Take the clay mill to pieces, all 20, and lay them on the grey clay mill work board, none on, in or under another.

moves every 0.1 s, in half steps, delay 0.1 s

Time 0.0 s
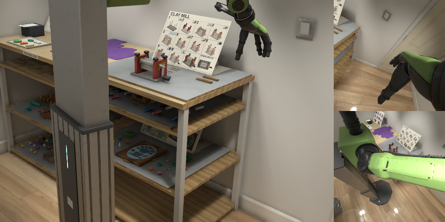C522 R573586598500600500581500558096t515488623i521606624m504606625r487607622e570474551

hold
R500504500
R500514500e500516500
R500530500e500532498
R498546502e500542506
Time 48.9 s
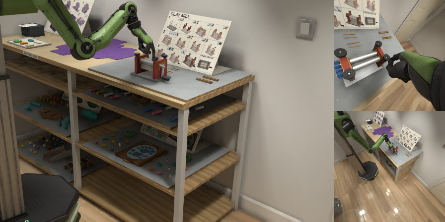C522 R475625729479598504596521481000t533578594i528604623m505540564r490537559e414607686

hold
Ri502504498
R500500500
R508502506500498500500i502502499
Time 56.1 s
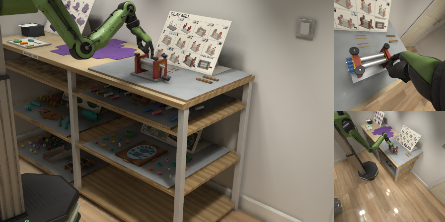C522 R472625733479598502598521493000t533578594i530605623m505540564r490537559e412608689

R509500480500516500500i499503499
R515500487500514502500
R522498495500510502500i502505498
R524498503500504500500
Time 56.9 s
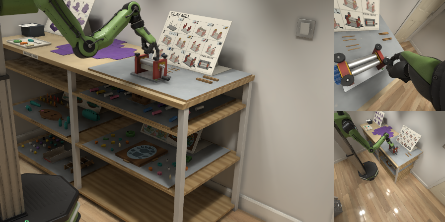C522 R478625731479598504596521482000t533578594i528612620m505540564r490537559e416606688

R487500523500484500500
R479500515500486500500i501495502
R472500507500490500500
R470502497i498494503
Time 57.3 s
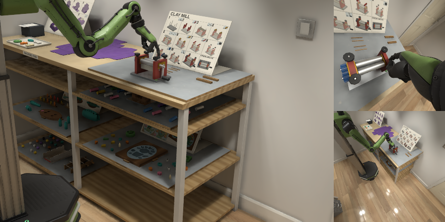C522 R477624735479598502597521492000t533578594i532615619m505540564r490537559e415606691

R473502489i497493503
R481502481500508500500i497495502
R489500476500512500500
R501500478500516502500i497500500
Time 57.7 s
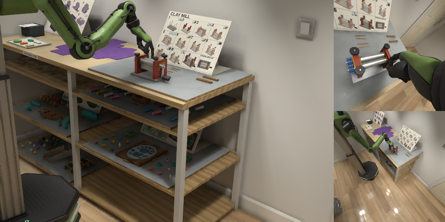C522 R472625733479598502598521493000t533578594i531605623m505540564r490537559e412608689

R509502482500516502500i498502499
R518500489500514500500i499503499
R522498493500510500500i500504499
R524484495500506498500i501504499
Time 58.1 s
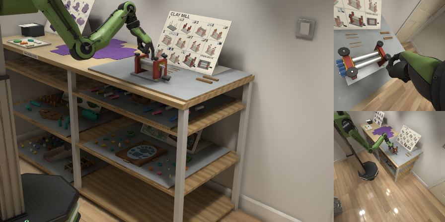C522 R474625730479598504596521482000t533578594i527606623m505540564r490537559e413608686

R518470497500500496500i501504498
R489470523498478498500i501502499
R458482554498454502500
R437492575500440502500i500499500
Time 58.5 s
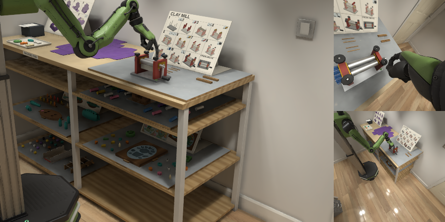C522 R476620730481598503597520485000t533578594i528611621m505540564r490537559e416606688

R434496579500436502500
R443498567500446502500
R458500552500458502500
R475500531502476500500
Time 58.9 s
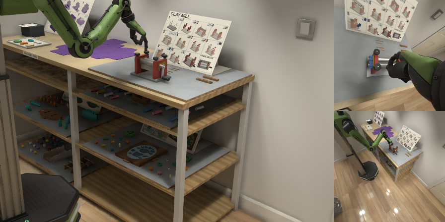C522 R464619745480598494594521526000t533578594i528609621m505540564r490537559e409609699

hold
hold
hold
R500514500500500502500
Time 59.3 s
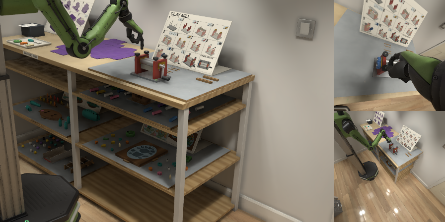C522 R461619749481598492591521537000t533578594i528609621m505540564r490537559e406610701

R500528502
R500534502
R498530500500498500500
R484518503500492500500
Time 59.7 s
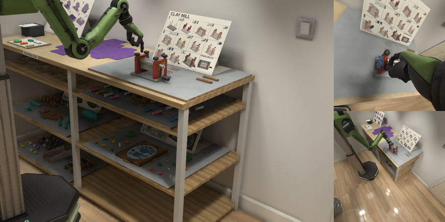C522 R461623749480598492591521537000t533578594i528609621m505540564r490537559e405611701

R470506505500486500500
R464500500500488500500
R467500490
R473500481500500500500i500498501
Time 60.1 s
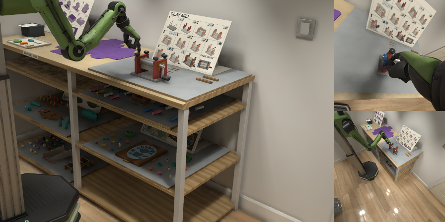C522 R456626749481598491588521543000t533578594i529613620m505540564r490537559e400613700

R479500477500504500500i499498502
R489500474500510500500i497497502
R499500472498514502500i496495503
R511500475498516502500i493495503
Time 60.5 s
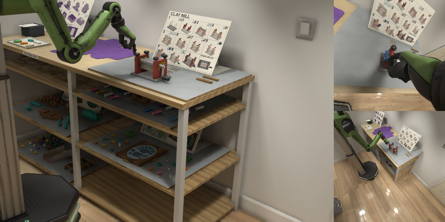C522 R452626746481598492588521542000t533578594i534613620m505540564r490537559e397615697

R523502477498518500500i491496502
R529502487500516500500i493499501
R530500499500510500500i497503499
R523498511500502500500i500503498
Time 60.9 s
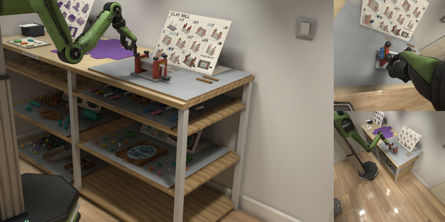C522 R454626742480598493592521533000t533578594i527605624m505540564r490537559e399614694

R517498517500496500500i502501499
R509500520500492500500i502501499
R503498524502488498500i505504498
R491498526502484500500i507505498
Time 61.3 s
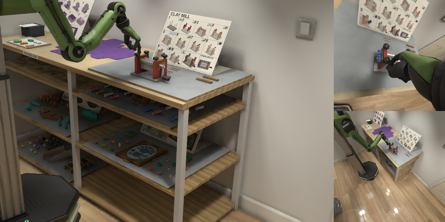C522 R458626744479598492592522533000t533578594i523605623m505540564r490537559e402613696

R481498527500484500500i509505498
R471498519500486500500i510500500
R466498506502490500500i506498501
R469500489i504496502
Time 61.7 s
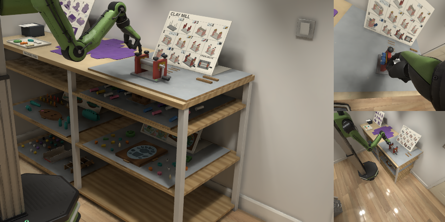C522 R457626748480598491589522541000t533578594i530617618m505540564r490537559e401613699

R479500481500500500500i501496502
R489500476500508500500i500494503
R499500478500512500500i498494503
R509500478500516500500i495494503
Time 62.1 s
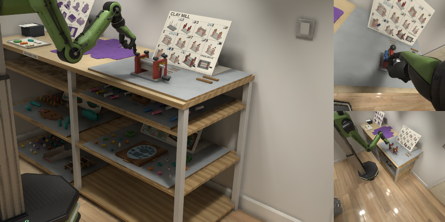C522 R452626746481598491589521541000t533578594i537614619m505540564r490537559e397615697

R517502479498516502500i492494503
R527502483498514502500i489497502
R534504492498512500500i490501500
R530500509500504500500i495504499
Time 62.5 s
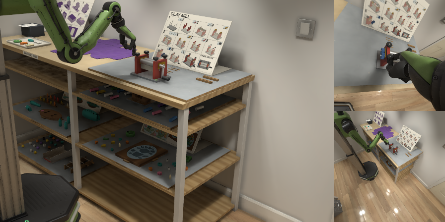C522 R453626743480598493592521533000t533578594i532602624m505540564r490537559e399614694

R521498519500498500500i496506498
R509498524500492500500i498507498
R501498526502488498500i500509497
R493500526502486498500i505505499
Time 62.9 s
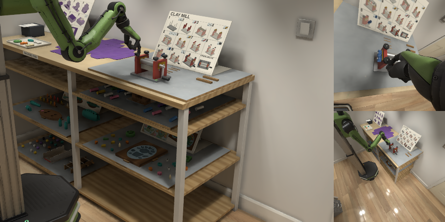C522 R458626744479598492592522533000t533578594i521603623m505540564r490537559e402613697

R483500525502484500500i508506498
R473498517500486500500i510501500
R466498508500490500500i509497501
R468498491i506494502
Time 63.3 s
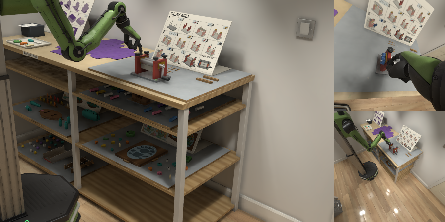C522 R457626748481598491589521541000t533578594i525619617m505540564r490537559e400613699

R475500479500500500500i503493503
R487500475500508500500i500493503
R497500474500512502500i498492504
R509500476498516500500i494493503
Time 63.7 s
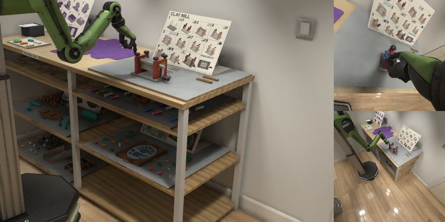C522 R452625746481598492589521541000t533578594i537615618m505540564r490537559e397615697

R519502477498516500500i491495503
R527504483498516500500i488497502
R530502495500512500500i493501501
R520500503i496501500
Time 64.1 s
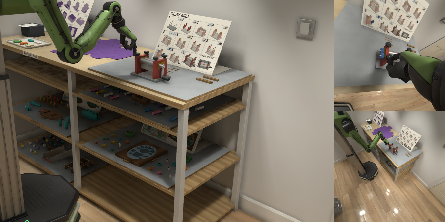C522 R454626742480598493592521533000t533578594i530602624m505540564r490537559e399614694

Ri499503499
Ri502506498
Ri503505499
R502500500i503505498
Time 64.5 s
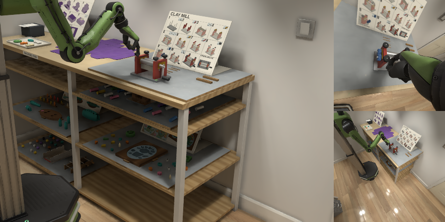C522 R456626743480598493593521531000t533578594i526605623m505540564r490537559e401614694

R508500510500498500500
R513500519500494500500i502503498
R507500524500490500500i503505498
R499500526500488500500
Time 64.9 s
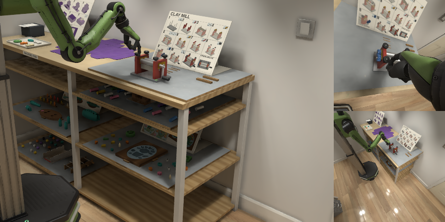C522 R458626744480598493592521532000t533578594i526607622m505540564r490537559e402613696

R489500527500486500500
R481498521500484500500i505499500
R472498511500486500500i505497501
R470500499500490500500i503494503
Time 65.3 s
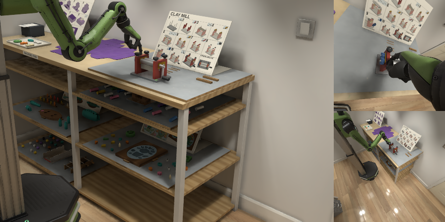C522 R458626748481598491589521540000t533578594i529617618m505540564r490537559e401613699

R473502489500496500500i501493503
R481500483500502500500i499495502
R489500478500508502500i499493503
R499500476500514500500i496495502
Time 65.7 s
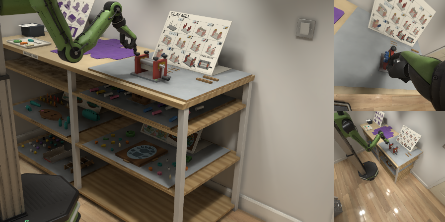C522 R452625747481598491588521543000t533578594i534612620m505540564r490537559e398614698

R511500477500516500500i494496502
R519502481498516500500i492499501
R526500491500512500500i495502499
R528500501500508500500i497503499
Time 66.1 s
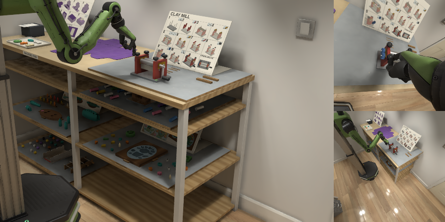C522 R453626743480598493591521535000t533578594i530603623m505540564r490537559e398615694

R525498511
R519500517500498500500i500504499
R509500524500492500500i502505498
R501500526500486500500i502506498
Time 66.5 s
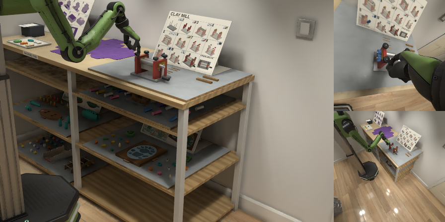C522 R458626744480598493592521531000t533578594i525604623m505540564r490537559e402613696

R491500526500484500500i506506498
R479498525500484500500i508503499
R471498515502486500500i508500500
R468498503500490500500i504495502
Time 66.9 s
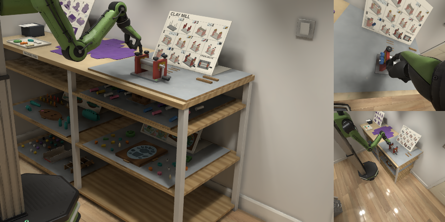C522 R458626748480598491589522539000t533578594i526617618m505540564r490537559e401613699

R471500487500496500500i503493503
R479500481500502500500i500492504
R487502477500508500500i498491504
R497502474500512500500i497494503
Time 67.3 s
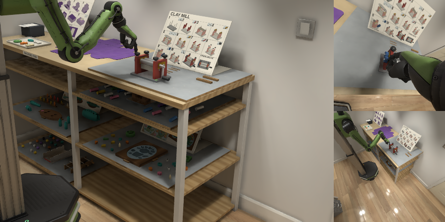C522 R453625747481598491588521543000t533578594i535615619m505540564r490537559e398614698

R507502476498516500500i496495502
R519502477498516502500i493498501
R527502487498514502500i493502500
R530500499500510500500i495503500
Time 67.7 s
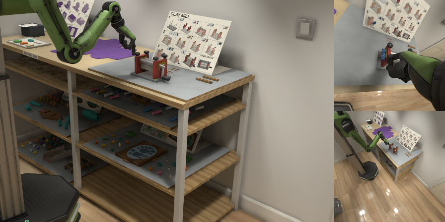C522 R453625743480598493591521535000t533578594i533603623m505540564r490537559e398614694

R525500511500504500500i496506498
R519500519500496500500i498508497
R509500524500492500500i500508497
R501498524502488498500i501506498
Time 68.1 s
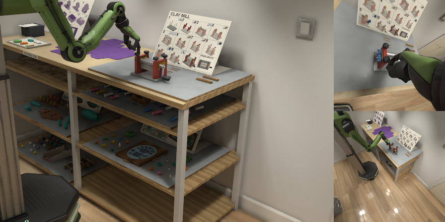C522 R458626744479598493592522532000t533578594i524604623m505540564r490537559e402613696

R491498524502484500500i503506498
R481498523500484500500i505503499
R473498513500486500500i506499501
R468500501500490500500i506497501
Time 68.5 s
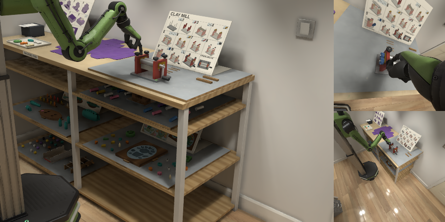C522 R458625748480598491589521539000t533578594i522617618m505540564r490537559e401613699

R471500489500496500500i504491504
R475500481500502500500i503488505
R485500475500508500500
R495500472500512502500i498489505
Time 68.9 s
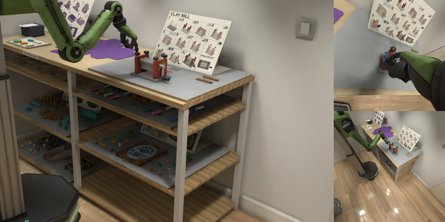C522 R453625747481598491588521543000t533578594i534618618m505540564r490537559e398614698

R507502474498516502500i496493503
R519502477498516500500i494495502
R527502487500514500500i494500500
R526500499500510500500i496501500
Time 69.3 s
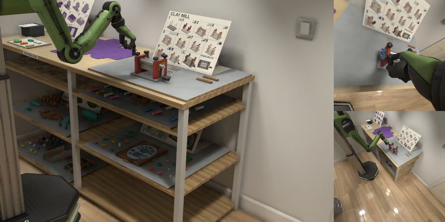C522 R453625743480598493591521535000t533578594i532602623m505540564r490537559e399614694

R516500503i497505499
Ri497506498
Ri499507498
hold
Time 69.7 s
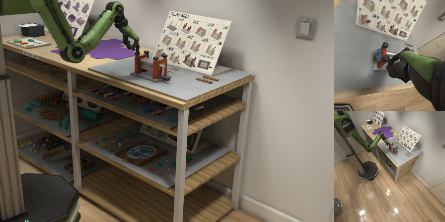C522 R457625743480598493593521530000t533578594i527604623m505540564r490537559e401614694

R502500502i502505499
R506500510500498500500i502503499
R511500518500494500500i502501499
R509500522500490500500i503501499
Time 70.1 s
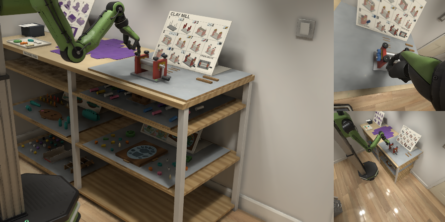C522 R457625743480598493593521531000t533578594i526609622m505540564r490537559e401613695

R501500526500488500500
R489500525500486500500
R479500521500484500500
R472500511500486500500i504497501
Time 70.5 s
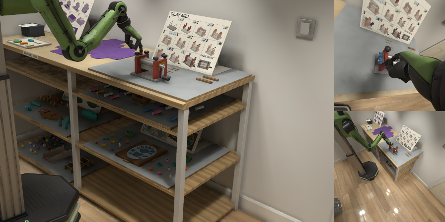C522 R459625747480598492590521537000t533578594i527615619m505540564r490537559e402613698

R472500497500492500500i502496502
R475500487i500496502
R481500481500502500500i499495502
R491500478500508500500i498495502
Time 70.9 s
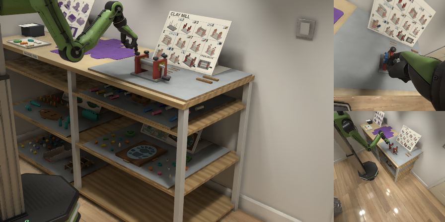C522 R453625748481598491588521543000t533578594i533612620m505540564r490537559e398614699

R499500478500514500500i498497501
R511500479500516500500
R519500483498516500500i498503499
R524500493498512502500i497504499
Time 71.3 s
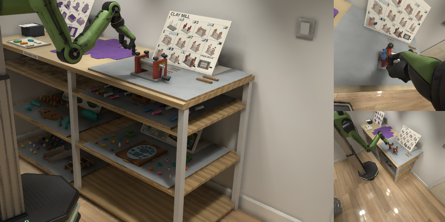C522 R452625743481598493591521536000t533578594i531604623m505540564r490537559e398615695

R526502503500508500500i497504499
R523500513500502500500i498505499
R517500519500496500500i500506498
R509500524500490500500i501505498
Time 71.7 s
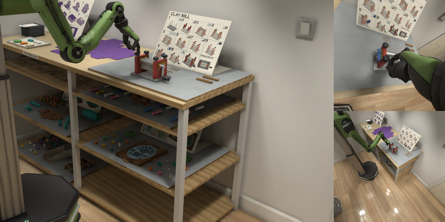C522 R457625743480598493593521531000t533578594i526608622m505540564r490537559e401613695

R499500524500486500500
R489500521500486500500
R483500515500486500500i502497501
R476500505500488500500i503496502
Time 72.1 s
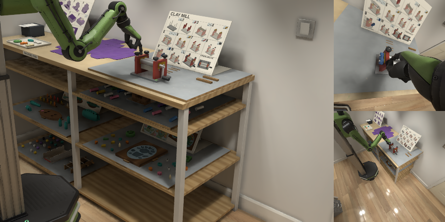C522 R458625748480598492590521538000t533578594i527616619m505540564r490537559e402613699

R474500497500492500500
R475500487500498500500i500495502
R481500481500504500500i498494502
R491500476500510500500i497495502
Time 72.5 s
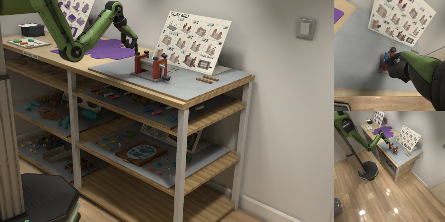C522 R453625748481598491588521543000t533578594i532613620m505540564r490537559e398614699

R501500476500514500500i497496502
R511500477498516500500
R519500483498516500500i497502499
R524500493500512500500i498502499
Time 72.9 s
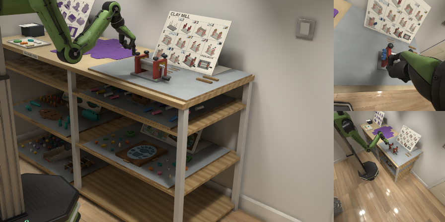C522 R452625743481598493591521536000t533578594i529604623m505540564r490537559e398615695

R524500503500508500500i498503499
R521500511500502500500i500504499
R517500517500496500500i501505498
R509500522500490500500i502505498
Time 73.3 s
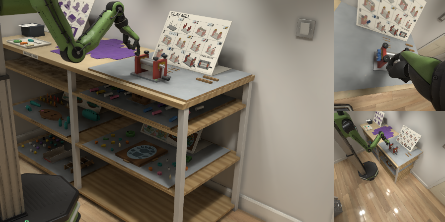C522 R457625743480598494593521531000t533578594i526606623m505540564r490537559e401613695

R499500524500486500500
R489500521500486500500i503500500
R481500515500486500500i503498501
R474500507500488500500i503497501
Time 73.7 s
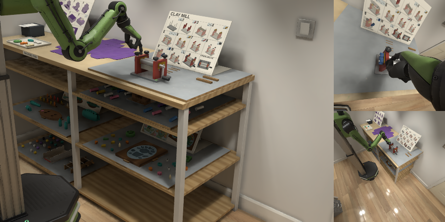C522 R458625747481598492590521538000t533578594i528615619m505540564r490537559e402613699

R474500497500492500500
R477500487i499496502
R481500481500502500500
R489500476500508502500i497496502
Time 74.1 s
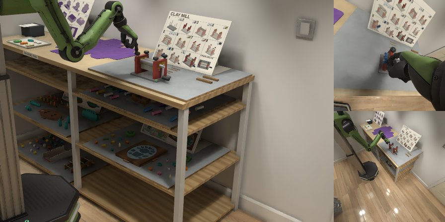C522 R454625748481598491588521543000t533578594i533614619m505540564r490537559e399614699

R499500476500514502500i497495502
R513500477500516500500
R521502483500516500500i497501500
R524502493500512500500i497503499
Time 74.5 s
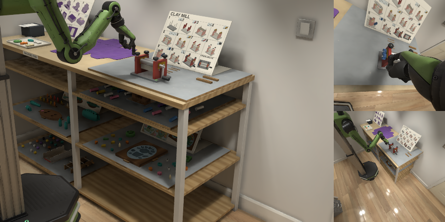C522 R452625743481598492591521537000t533578594i530605623m505540564r490537559e398615695

R524500501500508500500i497504499
R516498503i499504499
Ri500505499
R500500500500500500500i501504499
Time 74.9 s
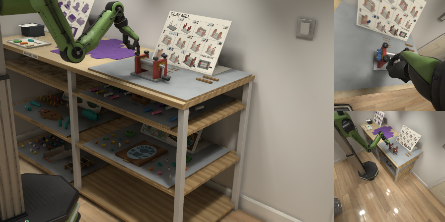C522 R457625743480598494593521531000t533578594i526607622m505540564r490537559e401613694

R500500500i502503499
Ri502500499
Ri502499500
hold
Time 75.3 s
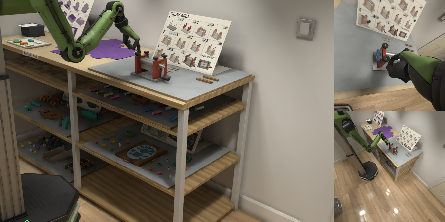C522 R457625743480598493593521531000t533578594i527611621m505540564r490537559e401613695

Ri502499500
R502500506
R509500514500496500500
R509500522500492500500
